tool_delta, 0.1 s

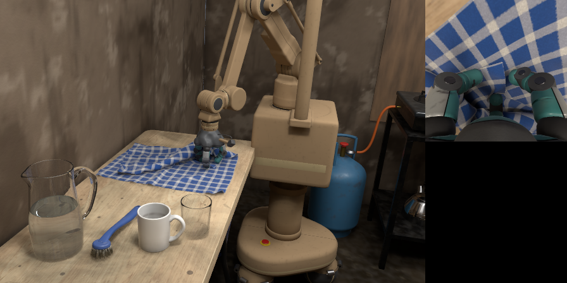R 7 569 1337, 0 100 2, -94 1 -34, 43, tips 0 -33 120, 27 16 120, -27 16 120. Camera 592, 1 35 94, 100 -4 0

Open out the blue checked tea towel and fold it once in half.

R500500500500500500488t500509500i497498500m505497500
